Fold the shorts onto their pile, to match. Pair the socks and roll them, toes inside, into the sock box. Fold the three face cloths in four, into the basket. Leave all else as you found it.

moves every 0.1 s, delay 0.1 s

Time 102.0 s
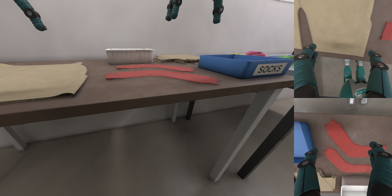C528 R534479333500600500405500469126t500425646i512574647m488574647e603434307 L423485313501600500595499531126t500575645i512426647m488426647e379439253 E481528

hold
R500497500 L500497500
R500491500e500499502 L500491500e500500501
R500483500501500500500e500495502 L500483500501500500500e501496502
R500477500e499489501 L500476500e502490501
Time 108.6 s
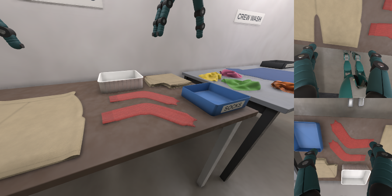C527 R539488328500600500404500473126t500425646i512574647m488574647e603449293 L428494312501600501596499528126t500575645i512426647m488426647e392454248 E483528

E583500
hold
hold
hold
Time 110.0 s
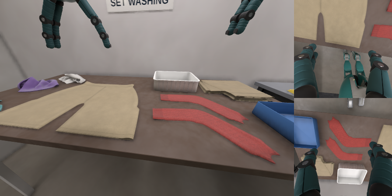C527 R566488312500600500400500501126t500425646i512574647m488574647e617449261 L455494329501600500600499499126t500575645i512426647m488426647e402454278 E500528

B511491556
B513490564
B514489570
B515489575
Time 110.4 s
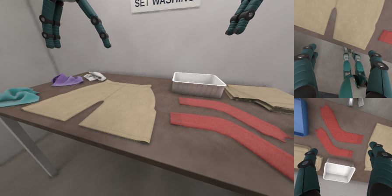C527 R566488312500600500400500502126t500425646i512574647m488574647e617449261 L455494329501600500600499499126t500575645i512426647m488426647e402454278 E500528

B515488578
B516488579
L500500500 B516488579
B515489578
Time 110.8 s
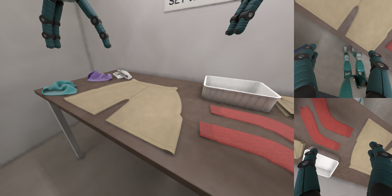C527 R566488312500600500400500502126t500425646i512574647m488574647e617449261 L455494329501600501600499499126t500575645i512426647m488426647e402454278 E500528

B515489575
B514489571
B513490565
B511491558
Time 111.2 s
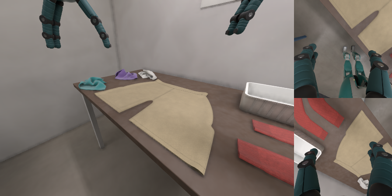C527 R566488312500600500400500501126t500425646i512574647m488574647e617449261 L455494329501600500600499499126t500575645i512426647m488426647e402454278 E500528

B510492550
B508493541
B506495532
B504497521
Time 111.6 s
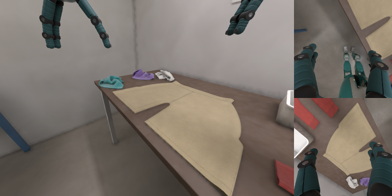C528 R566488312500600500400500502126t500425646i512574647m488574647e617449260 L455494329501600500600499499126t500575645i512426647m488426647e402454278 E500528

R500500499 B502499510
hold
hold
hold
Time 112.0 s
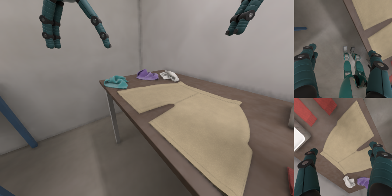C527 R566488312500600500400500502126t500425646i512574647m488574647e617449261 L455494329501600500600499499126t500575645i512426647m488426647e402454278 E500528

hold
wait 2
E496501
E477504
E449509
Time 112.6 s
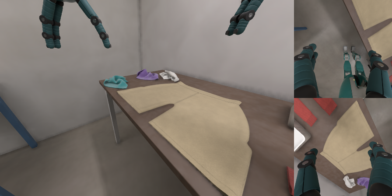C528 R566488313500600500400500501126t500425646i512574647m488574647e617449262 L454494328501600500600499500126t500575645i512426647m488426647e402454277 E499528

E426514
E421515
E438511
hold
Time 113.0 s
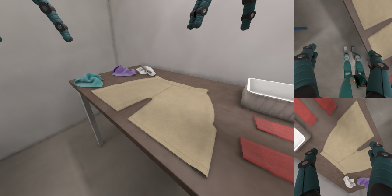C531 R539487328500600500404500472126t500425646i512574647m488574647e603448294 L427493312501600501596499528126t500575645i512426647m488426647e392453247 E483531

hold
hold
hold
hold
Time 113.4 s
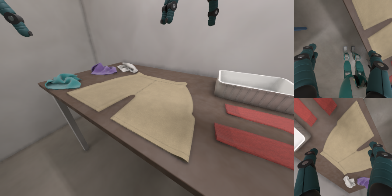C531 R530487331500600500407500464126t500425646i512574647m488574647e597448302 L421493305501600501593499536126t500575645i512426647m488426647e390452238 E478532

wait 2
R500505501 L500505500
R499513502499500499500e499514507 L500514501499500499500e495514505
R499522502498500499500e499526514 L499523502498500499500e490526510
R499529501498500499500e501534516 L499530501e487534512
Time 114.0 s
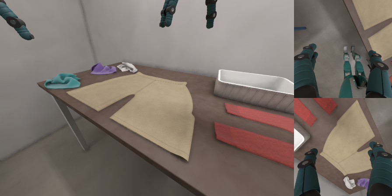C531 R530490332501600498407501464126t500425646i512574647m488574647e596450306 L420496306502600498593499536126t500575645i512426647m488426647e388455241 E478532

R500525500e503532512 L500525501500500500500e487532509
R501520499e503529510 L501520499e490529507
R501519499e502528509 L501519498e492528507
R500517499e501525507 L500516500e493525506
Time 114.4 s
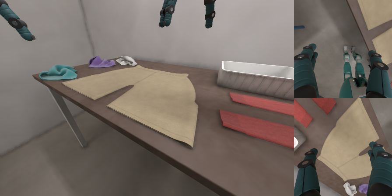C531 R529487333501600498407501464126t500425646i512574647m488574647e597450311 L420493307502600498593499536126t500575645i512426647m488426647e383455245 E478532

R500518499e501525507 L500518501e494526506
R500517500e500526507 L500516500e495526506
R501517500501500500500e500527506 L500516499501500501500e495527505
R501518500e500527505 L500518499e496527505
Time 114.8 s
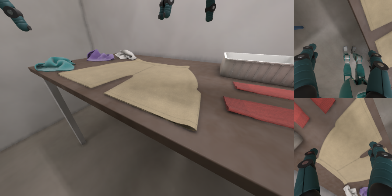C531 R529483334501600499407501464126t500425646i512574647m488574647e596450315 L419489308501600499593499536126t500575645i512426647m488426647e380455248 E478532

R500518499e499527505 L500518499e497527505
R500516499500500500500e499524504 L500515500e498524505
R500514500501500501500e499523504 L500513500501500500500e498522504
R500509500e498520504 L500509500e499518504
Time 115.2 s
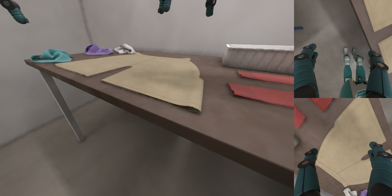C531 R528480335500600500407500464126t500425646i512574647m488574647e596450318 L419486309501600500593499536126t500575645i512426647m488426647e379456252 E478532

R500502499e498510503 L501502500e500509503
L501499500
L500500500
hold
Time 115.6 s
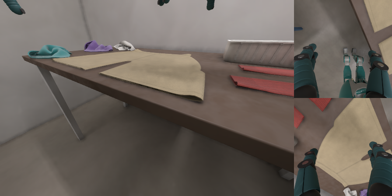C531 R528478335500600500407500464126t500425646i512574647m488574647e595450320 L419483309501600501593499536126t500575645i512426647m488426647e378455253 E478532

hold
R503504507500493499500t500501500e503497499 L503501501500503500500t500499500i500501500m500501500
R506507514500486499500t500505502i500496501m500496501e506494496 L507501502500506500500t500495502i500504502m500504502e503495504
R508508517500484499500t500503500i500497500m500497500e507493495 L512501503500507500500t500497500i500503500m500503500e504492505
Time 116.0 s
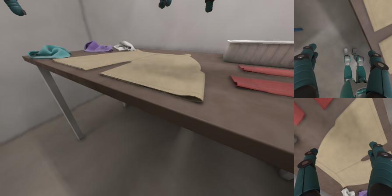C531 R530479338501600500411501455126t500426646i512573647m488573647e596449319 L420484310501600501595499532126t500574646i512427647m488427647e379454253 E478532

R508508516500484499500t500504501i500497501m500497501e506494496 L517502504500507500500t500495502i500504501m500504501e505488506
R507507516500484500500t500511503i500492503m500492503e505494496 L522502505500507500500t500488504i500509503m500509503e508484509
R507507517500484500500t500503499i500497499m500497499e504495497 L526502506500507500500t500497499i500503499m500503499e510482511
R508507517501484499500e503498498 L531502507500507500500t500500498e513481514
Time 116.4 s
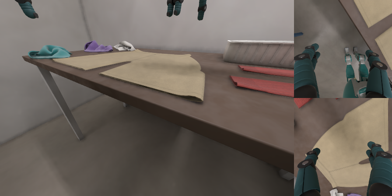C531 R533482345502600500424501435114t500435648i512566649m488566649e598446317 L429484312501600500598499522113t500565649i512434649m488434649e382448257 E478532

R508508516501484499500t500498498i500501498m500501498 L535502507500507500500t500503497e517485517
R507508516500484499500t500501499i500498499m500498499 L537502507500507500500t500500499i500502499m500502499
R507508517500484499500t500503500i500496500m500496500 L539502507500507500500t500497500i500504500m500504500
R508508516500484499500t500504500i500496500m500496500 L540503507500507500500t500496500i500505500m500505500
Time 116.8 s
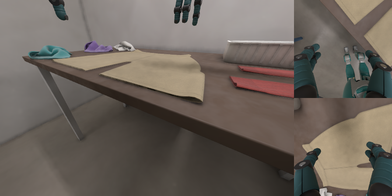C531 R536486352503600501442502419112t500435646i512564647m488564647e598448317 L445486314500600500599500512113t500566646i512436647m488436647e391445266 E478532

R508507516501484499500t500504500i500496500m500496500 L541503507500507499500t500494501i500504501m500504501
R507507516501484499500i500496500m500496500 L542503506500507499500t500486502i500509502m500509502
R507508517500484499500i500496500m500496500 L542503504501507500500t500498500i500504500m500504500
R508508517500484499500t500502500i500496500m500496500 L540503502501507500500t500500498i500502499m500502499
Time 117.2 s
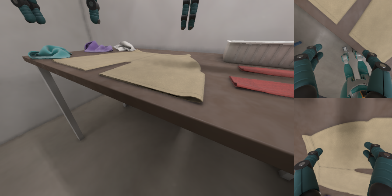C531 R540489359504600501463503407104t500438646i512560647m488560647e598449318 L463487317500600500600500501096t500556648i512443648m488443648e403445275 E478532

R508507516501484499500t500502500i500496500m500496500 L540503501500507500500t500503498i500500499m500500499
R507507516501484499500t500503500i500496500m500496500 L537503499500507500500t500499499i500502499m500502499
R507507516500484499500t500503500i500496500m500496500 L534504497500507500500t500496500i500504500m500504500
R507507516500484499500t500503500i500496500m500496500 L531504494500507499500t500495500
